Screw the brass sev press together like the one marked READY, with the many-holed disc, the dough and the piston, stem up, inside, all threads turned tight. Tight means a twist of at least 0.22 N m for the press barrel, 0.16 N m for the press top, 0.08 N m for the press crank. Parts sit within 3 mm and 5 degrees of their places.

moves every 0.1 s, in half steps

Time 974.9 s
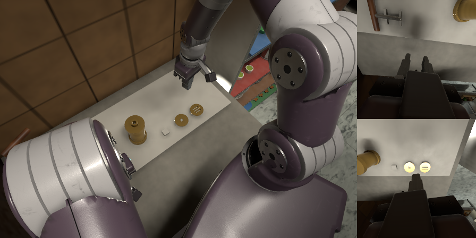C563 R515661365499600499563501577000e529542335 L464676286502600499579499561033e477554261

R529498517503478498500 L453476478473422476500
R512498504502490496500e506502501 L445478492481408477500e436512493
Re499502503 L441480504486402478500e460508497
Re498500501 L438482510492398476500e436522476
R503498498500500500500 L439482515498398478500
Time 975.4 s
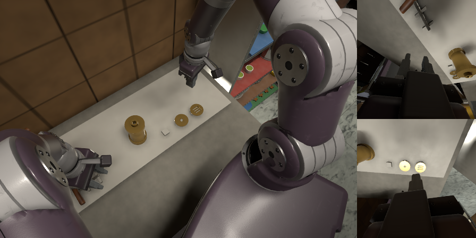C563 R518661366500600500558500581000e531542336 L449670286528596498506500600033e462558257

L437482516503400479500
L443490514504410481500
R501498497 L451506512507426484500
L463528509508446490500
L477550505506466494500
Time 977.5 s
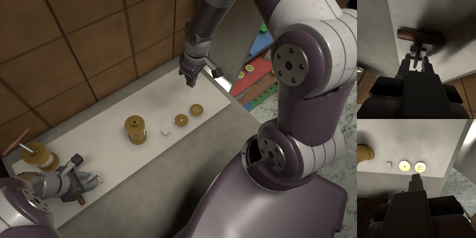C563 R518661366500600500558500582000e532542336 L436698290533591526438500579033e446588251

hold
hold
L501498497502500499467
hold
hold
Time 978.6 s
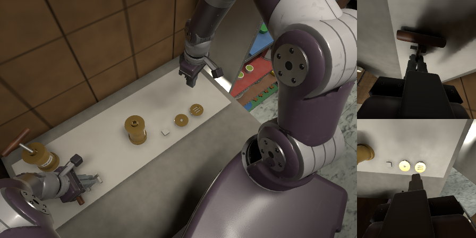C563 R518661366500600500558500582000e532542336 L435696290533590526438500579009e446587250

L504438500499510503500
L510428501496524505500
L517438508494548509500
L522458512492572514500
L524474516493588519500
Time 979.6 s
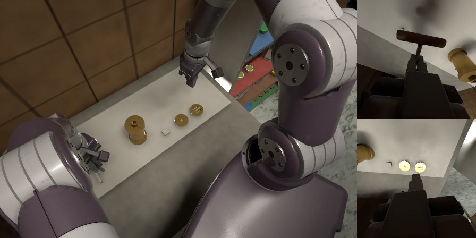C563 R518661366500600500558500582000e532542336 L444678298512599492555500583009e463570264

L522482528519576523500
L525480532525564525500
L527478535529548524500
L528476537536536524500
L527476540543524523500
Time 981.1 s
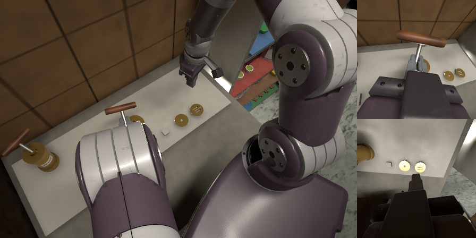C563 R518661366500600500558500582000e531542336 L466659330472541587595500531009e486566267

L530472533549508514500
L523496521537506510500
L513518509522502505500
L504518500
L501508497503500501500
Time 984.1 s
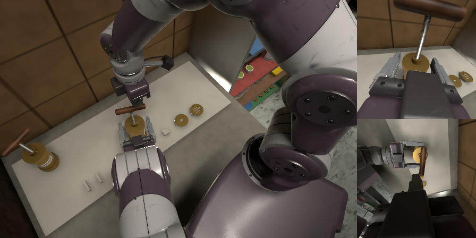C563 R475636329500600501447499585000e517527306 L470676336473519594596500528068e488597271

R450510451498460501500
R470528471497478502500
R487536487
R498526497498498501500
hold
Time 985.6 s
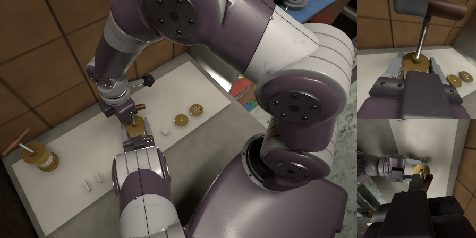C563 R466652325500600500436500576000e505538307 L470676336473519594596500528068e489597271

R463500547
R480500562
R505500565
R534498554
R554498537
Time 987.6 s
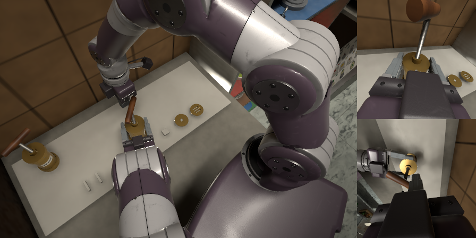C563 R466653341500600499436500577000e504542316 L470676336473519594596500528068e489597271

R568498511
R567500479
R555500456
R532500438
R506498430
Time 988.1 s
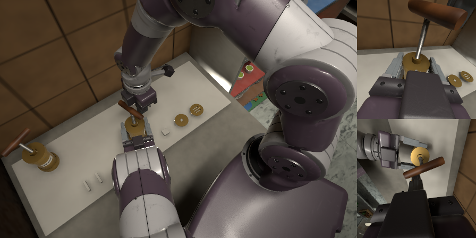C563 R479653333500600500436500576000e511537313 L470676336473519594596500528068e488597271

R477498437
R454498449
R439500474
R436500495
R457500503
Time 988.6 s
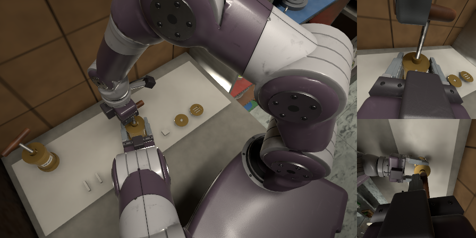C563 R466653325501600500436500577000e504539308 L470676336473519594596500528068e489597271

hold
hold
hold
hold
R484500524
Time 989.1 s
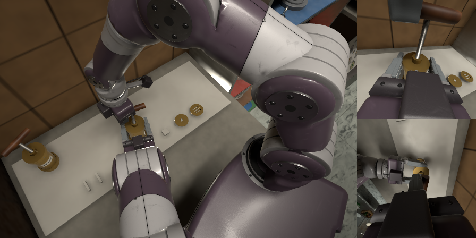C563 R465653325500600500436500576000e503540308 L470676336473519594596500528068e489597271

R474500549
R485500563
R510498565
R539498551
R558498532
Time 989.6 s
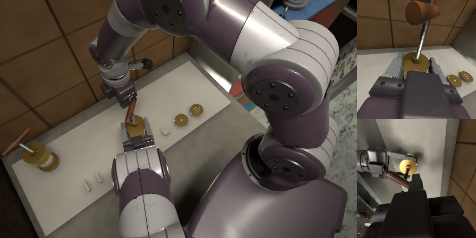C563 R467654340500600499436501577000e504543316 L470676336473519594596500528068e489597271

R569500504
R566500480
R551500457
R531498440
R503498432
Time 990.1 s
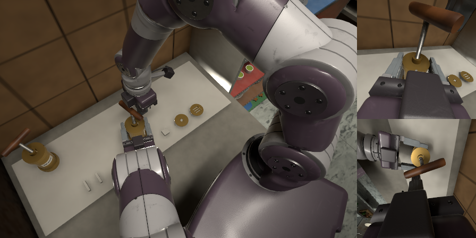C563 R479654332500600500436500576000e510537313 L470676336473519594596500528068e488597271

R474498436
R450500454
R437500475
R437498504
R444498531
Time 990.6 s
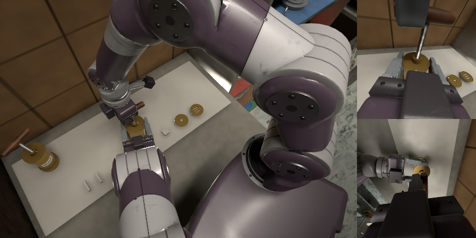C563 R466654326501600500436501577000e504540308 L470676336473519594596500528068e489597271

R462498552
R486500565
R516500563
R542500552
R559498529
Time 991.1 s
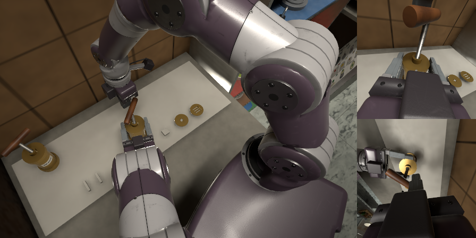C563 R467654341500600499436500577000e504543316 L470676336473519594596500528068e489597271

R568500503
R564500474
R551500454
R527498438
R504498431
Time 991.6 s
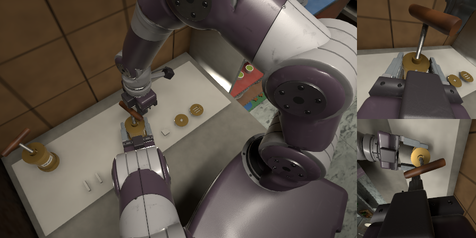C563 R479655334499600500436500577000e510538313 L470676336473519594596500528068e488597271

R483498440
R473496458
R482484478
R495472496500498500500
R499464510500482500500
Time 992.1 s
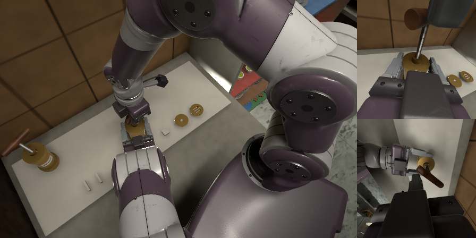C563 R475651325500600500434500575000e509536308 L470676336473519594596500528068e489597271

R496464519500458500539
R485476528500432500500
R478490533500416500500
R481498526500428500500
R488498515500452500500
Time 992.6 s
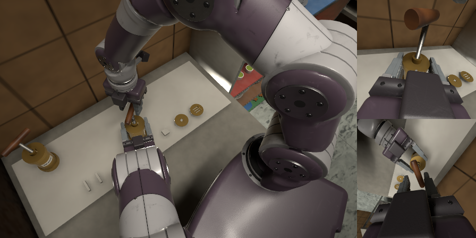C563 R471647332500600500404500527039e509535310 L470676336473519594596500528068e489597271

R494498506500476500500
hold
hold
hold
R501506497501498502500
R501514497
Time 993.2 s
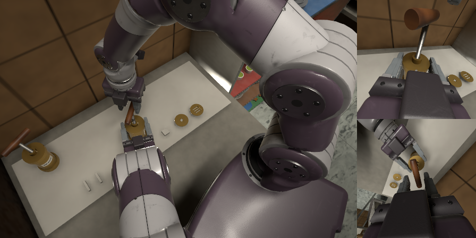C563 R470648333500600500402500519039e509536311 L470676336473519594596500528068e489597271

R502526496500496500500
R502534499500496500500
R502530499500496500500
R502518496500498500497
R501506497
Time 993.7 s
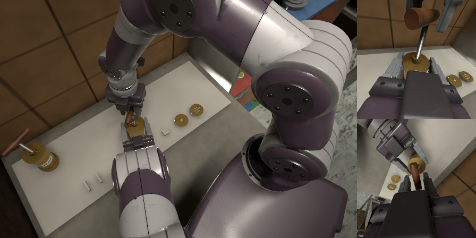C563 R471655333500600500401500517036e506540313 L470676336473519594596500528068e489597271

R501500497500500500497
hold
R501498497500500500497
hold
R502498499500500500497
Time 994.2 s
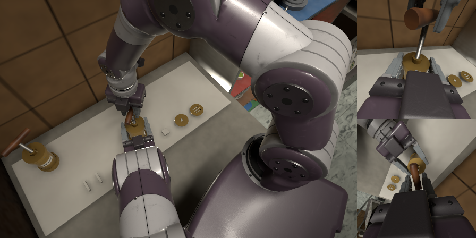C563 R471655333500600499401500517027e506541313 L470676336473519594596500528068e489597271

hold
R501498497501500502497
hold
R501498497502500499497
hold
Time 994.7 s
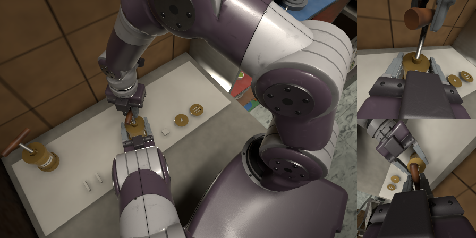C563 R470655333500600500401500517021e506541313 L470676336473519594596500528068e489597271

R502498499500500500497
hold
R503498498500500500497
hold
R502500496500508500500
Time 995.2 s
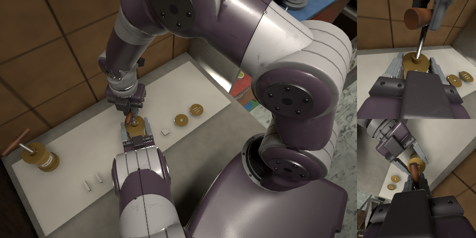C563 R471655333500600500401500517018e506541313 L470676336473519594596500528068e489597271

R501500497500548500500
R502500496500592500500
R502498496500616500497
R502498496500616500500
R502498496500584500500
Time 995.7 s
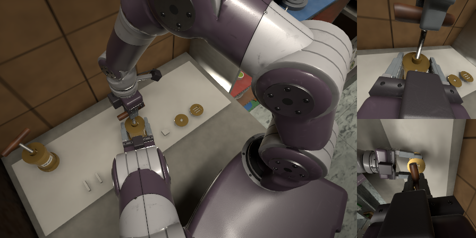C563 R470655333500600501446499584017e506540313 L470676336473519594596500528068e489597271

R502498496500552500500
R502498496499542498500
R502498496499546498500
R502498496500544500500
R502498496500536500500
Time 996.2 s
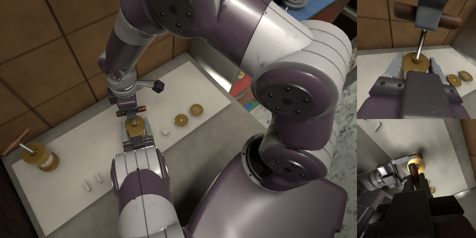C563 R470655333500600501482500598020e506541313 L470676336474519595596500526068e488597271

R502498496500522500500
R501498497500510500497
hold
hold
R502498496
R502498496500504500507
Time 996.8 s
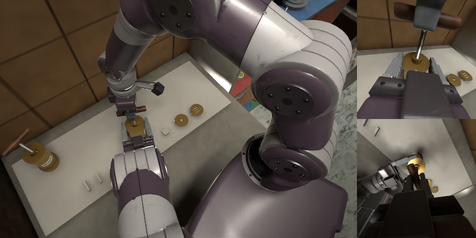C563 R470655333500600501488499599021e505541312 L470676336474519595597500526068e488597271

hold
hold
R502498496500502500521
hold
R502498499500498500500
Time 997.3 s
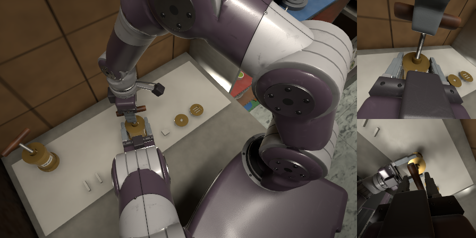C563 R471655333500600500489500599042e506541312 L470676336473519594596500527068e488597271

R500498500500488500500
R499496498500480500500 L501500497500500500519
R501482497500484500500
R502462496
R509438499500500500500
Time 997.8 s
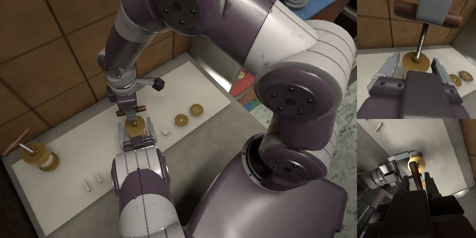C563 R471651333500600500479500598042e507538312 L470676336473519594596500527087e488597271

R522426501500504500500 L501496494
R554432507500512500500 L504494481
R585448511500518500500 L509490466
R607462513499526498500 L518486442
R610470514499528498500 L523478424494500499500
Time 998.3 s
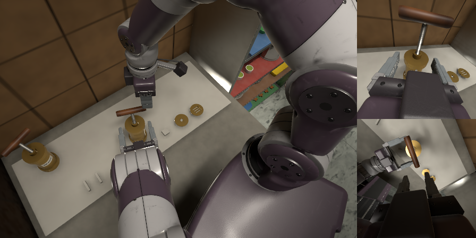C563 R486637336499600500491500600042e523526309 L472674329473519594596500527087e489595270

R589480510501524497500 L524462417478500495500
R561488507501516497500 L519446422463500490500
R530494503501508497500 L513448438463500490500
L508462457471500492500
L504480476482500494500
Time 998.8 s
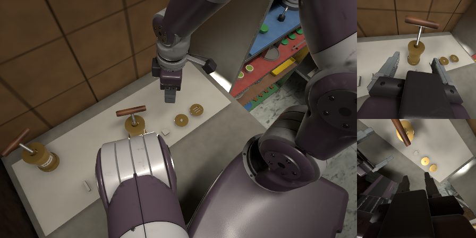C563 R500634338500600500503500600042e531522308 L477664312476544586596500527087e490570266

R501498497 L502492492
hold
hold
hold
hold
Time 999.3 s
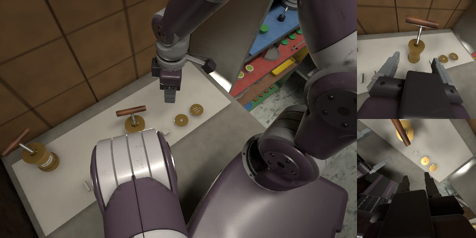C563 R500634338500600500503500600042e531522308 L477663311476547585596500527087e490567266

hold
hold
hold
hold
hold
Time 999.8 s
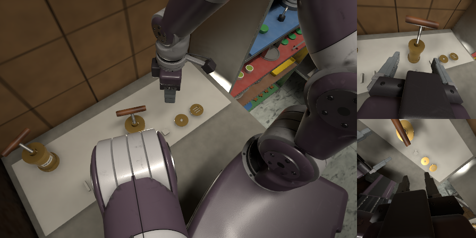C563 R500634338500600500503500600042e531522308 L477663311476547585596500527087e490567266

done
